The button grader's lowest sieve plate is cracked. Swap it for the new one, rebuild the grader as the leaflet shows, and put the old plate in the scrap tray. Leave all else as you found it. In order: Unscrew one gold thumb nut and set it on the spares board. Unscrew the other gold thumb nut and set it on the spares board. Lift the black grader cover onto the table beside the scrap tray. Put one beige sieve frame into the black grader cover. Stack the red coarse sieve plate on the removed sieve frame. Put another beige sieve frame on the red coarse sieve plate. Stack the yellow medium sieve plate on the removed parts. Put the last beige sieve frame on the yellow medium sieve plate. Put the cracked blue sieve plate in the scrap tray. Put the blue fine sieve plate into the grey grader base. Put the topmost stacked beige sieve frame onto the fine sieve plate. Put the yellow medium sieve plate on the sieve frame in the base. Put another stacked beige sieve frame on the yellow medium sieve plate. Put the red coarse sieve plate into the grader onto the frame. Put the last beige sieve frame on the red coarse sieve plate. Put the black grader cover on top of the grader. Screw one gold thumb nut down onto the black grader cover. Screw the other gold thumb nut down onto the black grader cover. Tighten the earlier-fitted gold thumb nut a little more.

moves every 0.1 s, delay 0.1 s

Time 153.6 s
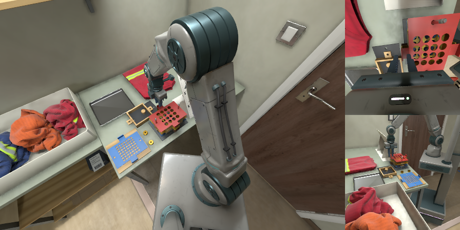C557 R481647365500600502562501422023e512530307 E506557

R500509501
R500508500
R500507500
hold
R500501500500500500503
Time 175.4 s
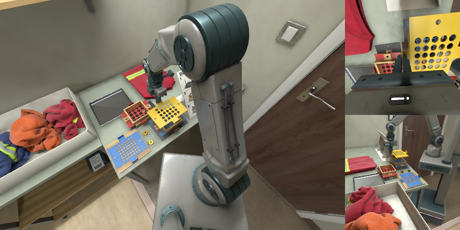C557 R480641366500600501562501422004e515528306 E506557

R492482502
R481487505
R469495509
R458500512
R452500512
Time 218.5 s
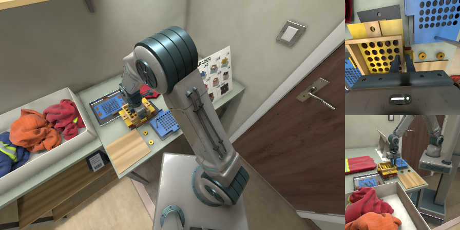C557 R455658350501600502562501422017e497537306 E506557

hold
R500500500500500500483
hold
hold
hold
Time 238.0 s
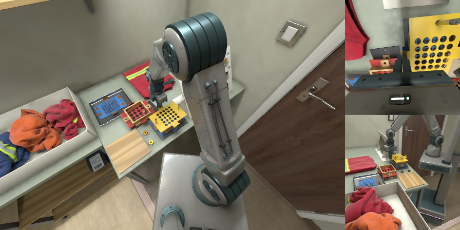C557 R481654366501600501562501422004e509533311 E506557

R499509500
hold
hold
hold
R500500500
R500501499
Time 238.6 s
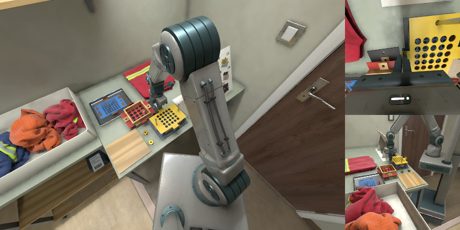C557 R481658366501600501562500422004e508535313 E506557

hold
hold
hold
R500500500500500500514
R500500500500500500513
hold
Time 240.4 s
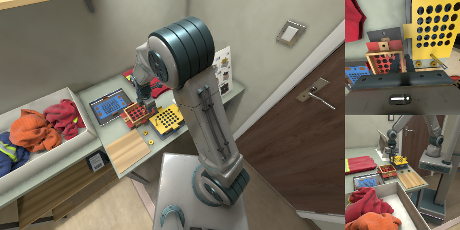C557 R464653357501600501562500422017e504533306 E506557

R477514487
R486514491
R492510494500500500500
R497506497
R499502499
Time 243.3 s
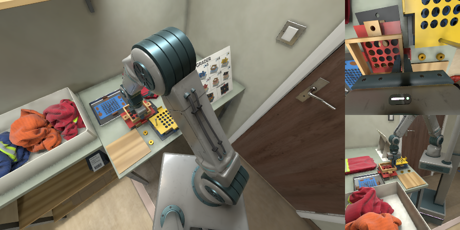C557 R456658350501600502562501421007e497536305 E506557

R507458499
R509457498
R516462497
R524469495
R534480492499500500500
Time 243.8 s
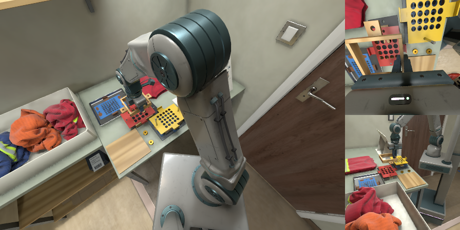C557 R460638349501600502562501421007e507527296 E506557

R540490489
R542497489
R542499489500499500500
R541499489
R540500490
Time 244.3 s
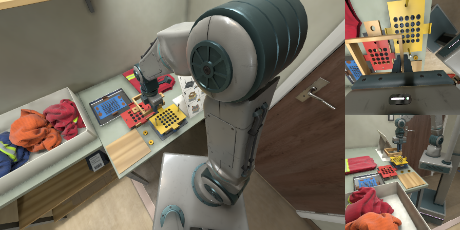C557 R480632344501600502562501422007e521520288 E506557

R538500491
R536501491
R529505491
R522510493
R515511496
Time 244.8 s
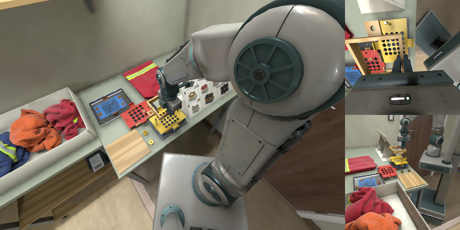C557 R498633339501600502562501422007e530517281 E506557

R511508497
R506504498
hold
hold
hold
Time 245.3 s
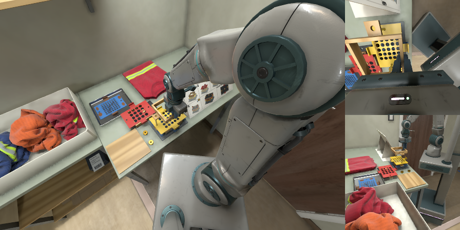C557 R503637338501600502562501422007e531517281 E506557

R499502500
R498504499
R497505499
R497504499
hold
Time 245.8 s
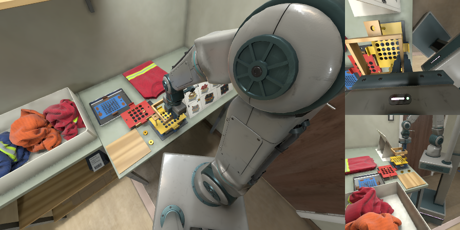C557 R502638338501600502562501422007e530518282 E506557

hold
hold
R501500499
R501501498
hold
hold
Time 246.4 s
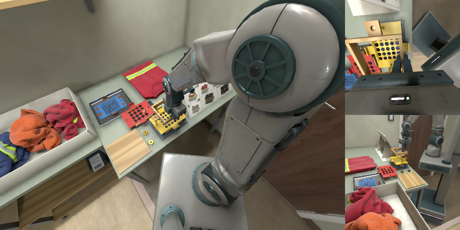C557 R502639337501600502562501422007e530518282 E506557

hold
R500500501
hold
R501501500
R501501500
R500502500
R499502500
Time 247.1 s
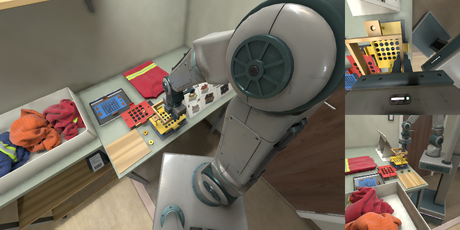C557 R502639337501600502562501422007e530518283 E506557

R499503499
R500503499
R500503500
R500503500
R500504500
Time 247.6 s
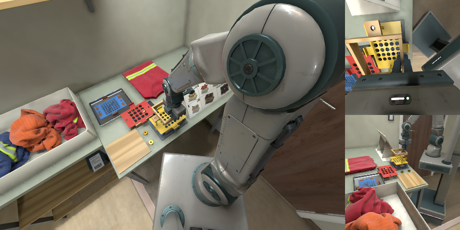C557 R502641337501600502562501422007e529518284 E506557

R500504500
hold
hold
R500500500
hold
R500501500
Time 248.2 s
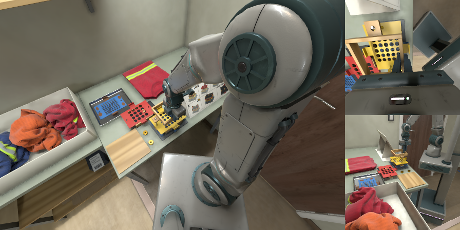C557 R502642337501600502562501422007e528518285 E506557

R500505500
R500510499
R500514500
R501519500
R501522500
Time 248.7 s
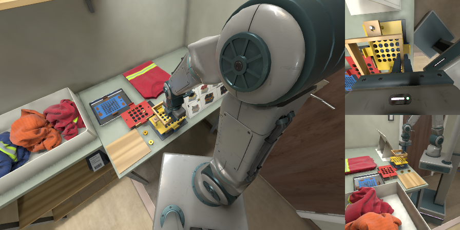C557 R502645338499600504562504422008e527519286 E506557

R500518501499500500500
R501515500
R500516500
R500515500
R500512500
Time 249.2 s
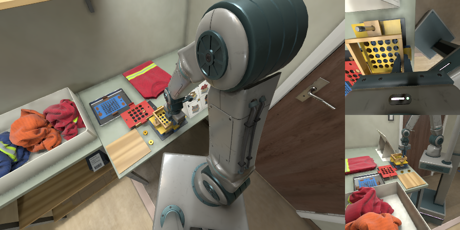C557 R502655337500600501562501422007e522522294 E506557

R500507501
hold
R500500500
hold
R500500500500500500514
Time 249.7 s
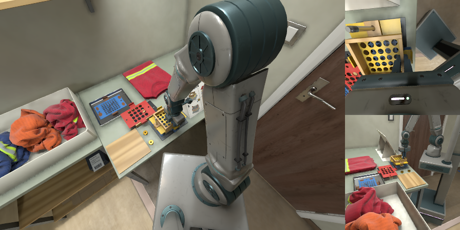C557 R502658338501600502562501422007e520523297 E506557

R500500500500500500510
hold
hold
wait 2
R500491500
R499482501
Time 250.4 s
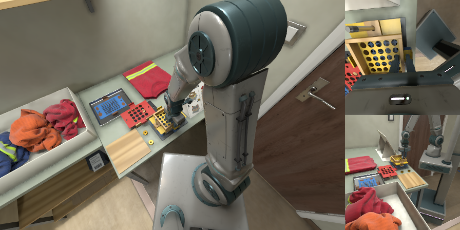C557 R502658338501600502562501422017e520523297 E506557

R493476504
R486476509
R476480516
R467485523
R460491527
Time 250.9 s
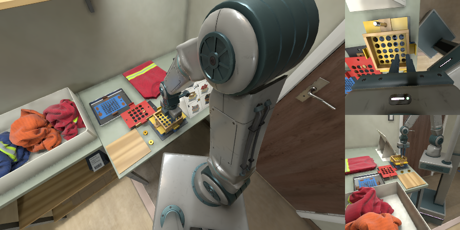C557 R497647341500600502562501422017e522521292 E506557

R457496528
R456499527500501500500
R457501528
R456504527
R456506525
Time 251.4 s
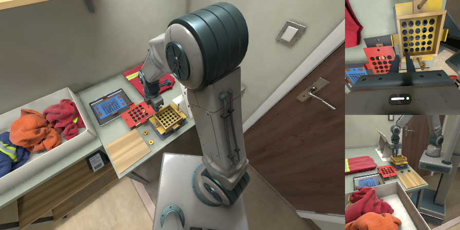C557 R475645355501600501562500421017e510528301 E506557

R455508524
R456509524
R457510524
R459510523501500500500
R461510522
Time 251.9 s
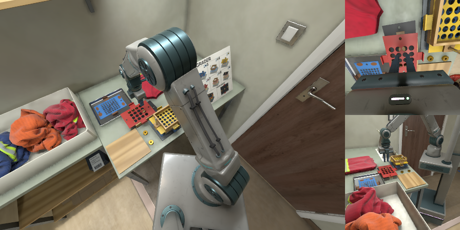C557 R452649368501600501562500421017e496540311 E506557

R465510521
R472514516
R480519511
R487518506
R492513504
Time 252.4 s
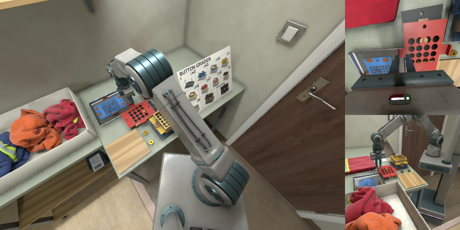C557 R436656377502600502562500421017e485555319 E506557

R496506501
hold
hold
hold
R501505501
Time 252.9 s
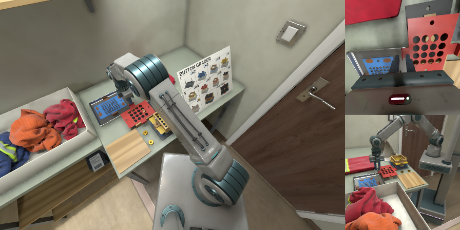C557 R433660378501600502562501421017e483558320 E506557

R501510501500499500500
R501512501
R500511500
R500510500
R500509500
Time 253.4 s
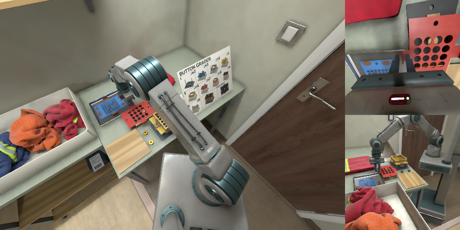C557 R433664378501600502562501422017e482560321 E506557

hold
hold
R500500500
hold
R500500500500500499483
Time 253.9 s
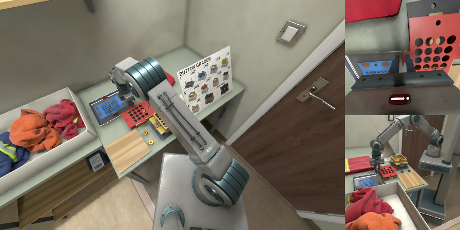C557 R433666378501600502562501422017e482562322 E506557

hold
R500500500500500500500
hold
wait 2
R500495500
R500488500
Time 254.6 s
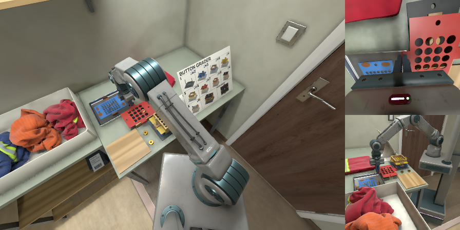C557 R433666378502600502562500422004e482562322 E506557

R501481500
R502478501
R502473501
R502468501
R501463500
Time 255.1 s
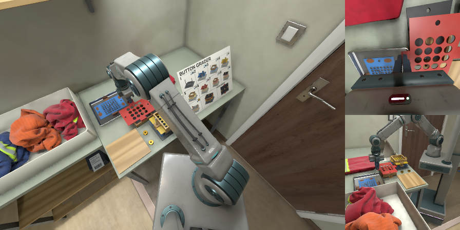C557 R434657379502600502562501422004e484557320 E506557

R502462500
R506462498
R512465496
R524475492
R534486489
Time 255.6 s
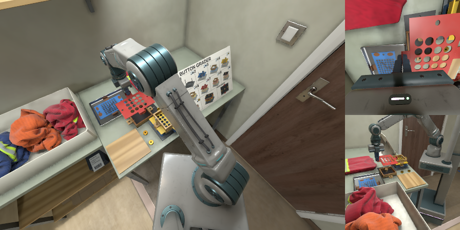C557 R436638378501600502562501422004e489548315 E506557

R539494488499500500500
R538496488
R538498489
R538498489
R539498489
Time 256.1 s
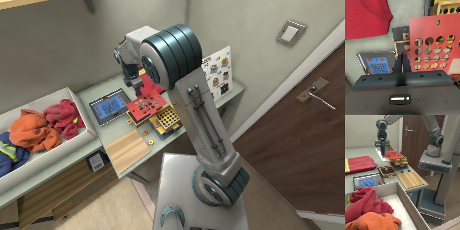C557 R455634372501600502562501422004e501536309 E506557

R538498490
R536498490
R532499491
R525503493
R519508495
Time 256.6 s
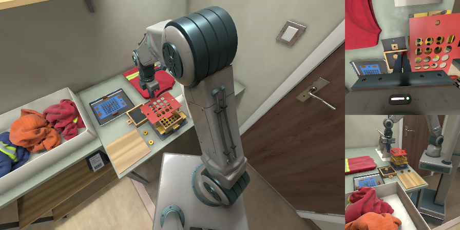C557 R473634367501600502562501422004e511529303 E506557

R514510496
R510508497
R506504498
hold
hold
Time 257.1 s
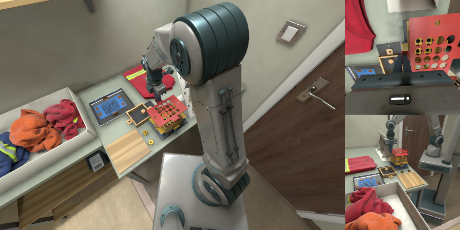C557 R480638366501600502562501422004e513528303 E506557

hold
R500501500
R500502501
R501503500
R501502500
hold
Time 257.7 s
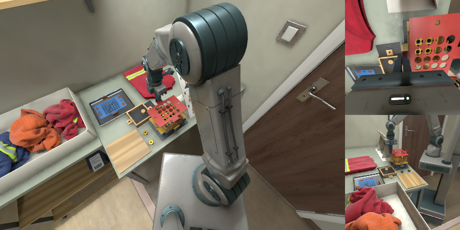C557 R481639366501600502562501422004e513528303 E506557

R500500500
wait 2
R500501500
hold
R501502500
R501502500
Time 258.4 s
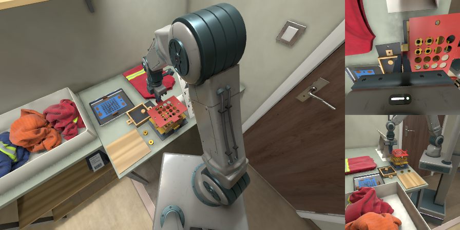C557 R481639366501600502562501422004e513528304 E506557

R501502500
R501502501
R501502500
R500502500
hold
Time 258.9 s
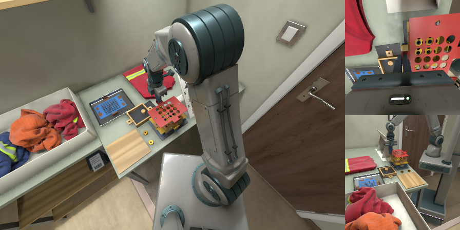C557 R481641366501600502562501422004e513529304 E506557

R500501499
R501502499
R501503499
R501502500
hold
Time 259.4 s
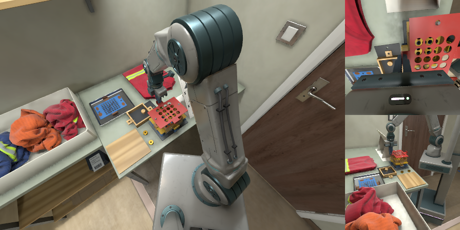C557 R481642366501600502562501422004e512529305 E506557

hold
hold
R500504500
R500509500
R499512500
R499514499
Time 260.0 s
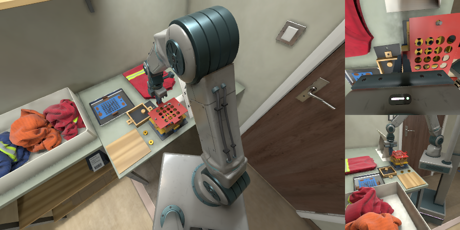C557 R481644366502600501562500422004e512530306 E506557

R499517499
R500517499
R500511499
R499508500
R499505501
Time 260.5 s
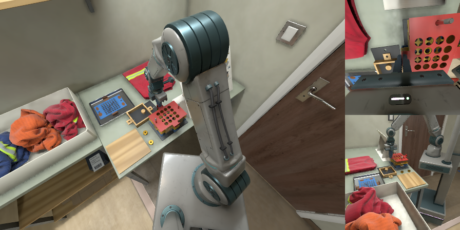C557 R481651365501600502562501422004e510532309 E506557

hold
hold
R501501500500500500514
hold
hold
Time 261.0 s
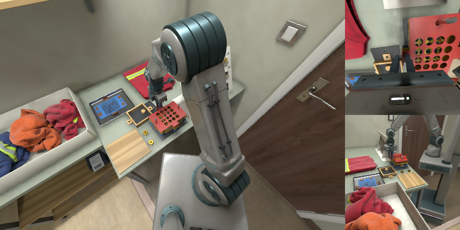C557 R481652366501600502562500422017e509533309 E506557

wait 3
R500493499
R499486498
R492484496
R484487492
R475492487500499500500
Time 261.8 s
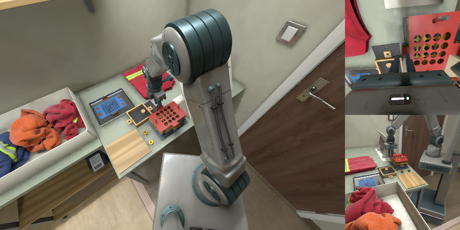C557 R478647365501600502562500422018e510531307 E506557

R468496483500498500500
R465502480500498500500
R466507480
R472513481500499501500
R479519485
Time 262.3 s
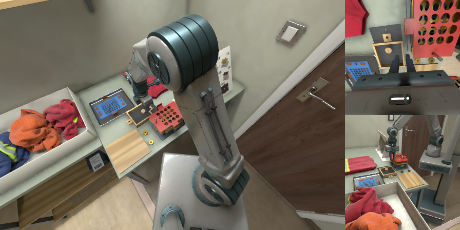C557 R462647355501600502564500423018e504531303 E506557

R487525489
R492527493
R497527496
R501525499
R502520501
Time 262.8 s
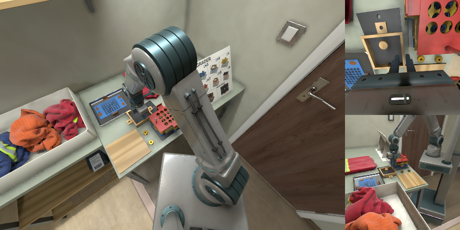C557 R457660351501600502565501424018e497537305 E506557

R501514501
R500508500
hold
hold
hold
R501503499
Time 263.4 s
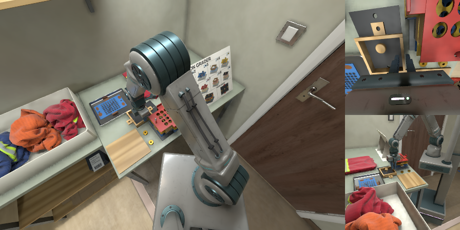C557 R457666351501600502565501424018e494540308 E506557

R501508500
R501511500
R501511501
R501510500
R501508499
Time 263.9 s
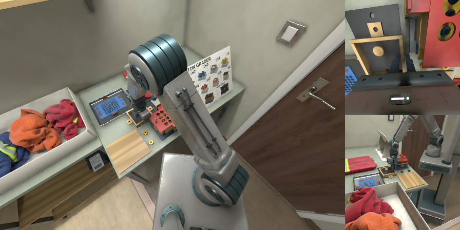C557 R458670351501600502564501424018e493542310 E506557

R500505499
hold
hold
hold
R500500500500500500483
hold
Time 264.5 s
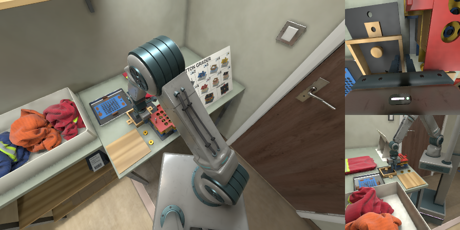C557 R458672351501600502565501424018e492543311 E506557

hold
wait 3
R501494500
R501487501
R501480501
R500476501
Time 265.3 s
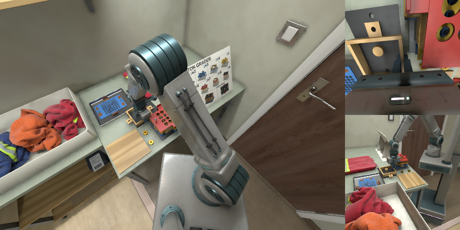C557 R458669351501600501565501424007e493542310 E506557

R500473501
R501469501
R502466500
R501464499
R503461498
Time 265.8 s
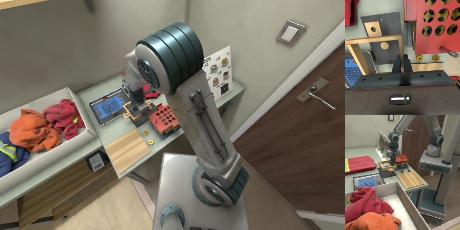C557 R459653351500600502564501424007e499534304 E506557

R507459497
R514461496
R520467494
R528478490
R536488486499501500500
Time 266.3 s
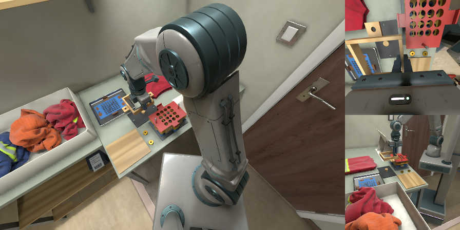C557 R465634349500600502565501424007e510526295 E506557

R540494485
R542496486500502500500
R542498487
R543499488500501499500
R540500489500501499500
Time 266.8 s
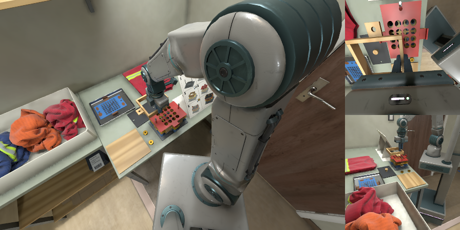C557 R486632342500600501563501422007e523519286 E506557

R536502489
R527506491
R520510494
R513511496
R508510496
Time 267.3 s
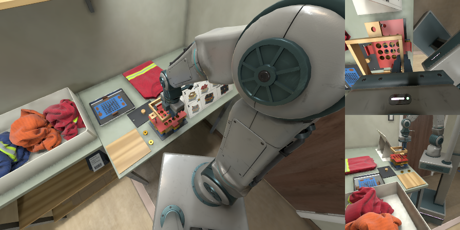C557 R501635337501600501562500422007e531517280 E506557

R504505498
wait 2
R500500500
hold
R500501500
R501502501
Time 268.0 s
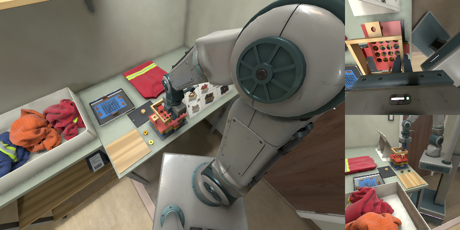C557 R502637337501600501562501422007e531517281 E506557

R501503502
R501504502
R501502501
hold
hold
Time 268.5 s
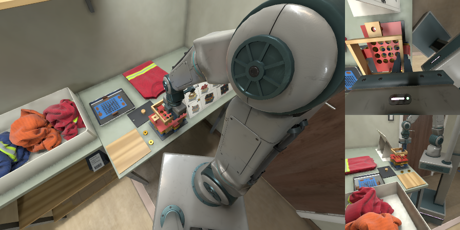C557 R503638337501600501562500422007e530518282 E506557

R500500500
hold
R500501501
R500501501
R500502501
R500502500
